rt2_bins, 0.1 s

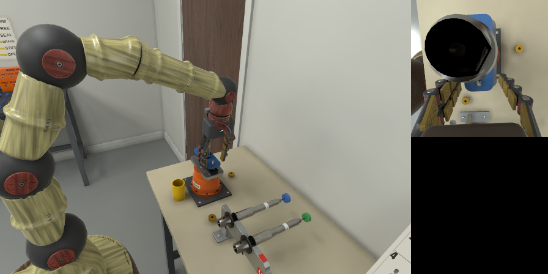R 538 64 1000, 2 16 -99, 99 -12 0, 72. Camera 130 -501 1506, 47 72 -51, 84 -54 2

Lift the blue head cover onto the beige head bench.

0 128 128 128 128 128 128 174
